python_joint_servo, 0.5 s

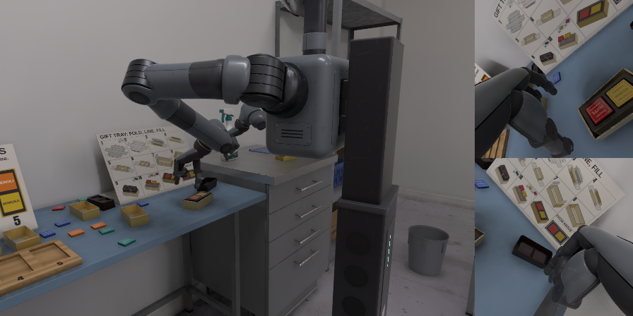R joints 21 82 -42 133 37 -57 61, 510 -239 949, 0 0 -100, 99 11 0, 0, tips 23 44 80, 23 47 124, 6 44 75, -13 40 67. L joints 87 40 -108 120 41 -85 115, 500 39 905, 1 23 -97, -99 -14 -5, 52, tips 17 -1 123, 28 -94 124, 6 -44 75, -13 -40 66. Torso joints 686. Base. Camera -266 852 1229, 54 -81 -21, -83 -55 -2
right.servo_j([0.368, 1.429, -0.735, 2.323, 0.654, -0.995, 1.072])
right.gripper.move(0.000)
right.move_thumb(0.023, 0.044, 0.080)
right.move_index(0.023, 0.047, 0.124)
right.move_middle(0.006, 0.044, 0.075)
right.move_ring(-0.013, 0.040, 0.067)
left.servo_j([1.520, 0.706, -1.888, 2.097, 0.716, -1.484, 2.011])
left.gripper.move(0.052)
left.move_thumb(0.017, -0.001, 0.123)
left.move_index(0.028, -0.094, 0.124)
left.move_middle(0.006, -0.044, 0.075)
left.move_ring(-0.013, -0.040, 0.066)
torso.move(0.686)
base.move(0.000, 0.000, 0.000)

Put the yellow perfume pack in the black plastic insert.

right.servo_j([0.366, 1.429, -0.736, 2.319, 0.654, -0.991, 1.070])
right.move_index(0.023, 0.046, 0.124)
left.servo_j([1.540, 1.054, -1.989, 2.312, 0.527, -1.319, 1.859])
left.gripper.move(0.061)
left.move_thumb(0.016, 0.006, 0.124)
left.move_index(0.028, -0.098, 0.125)
left.move_middle(0.006, -0.044, 0.074)
torso.move(0.687)
